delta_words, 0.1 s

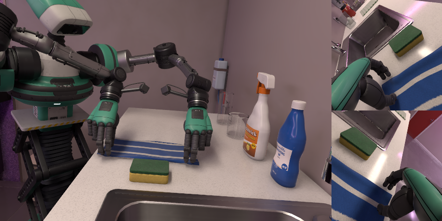R -151 277 619, 0 100 0, -5 0 -100, 42, tips 15 18 124, 24 75 125, 6 76 125, -10 40 66, -22 39 59. L 88 277 604, 0 100 0, 6 0 100, 42, tips 15 -18 124, 24 -75 125, 6 -75 125, -10 -40 66, -22 -39 60. Camera 304, 2 24 97, 100 -7 0

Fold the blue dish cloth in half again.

R up 11 near 2t500500500i499500500m500500499r500500500l500500499 L left 1 up 11 near 3 open 1t500501500i500500501m500500500r500500499l500500500
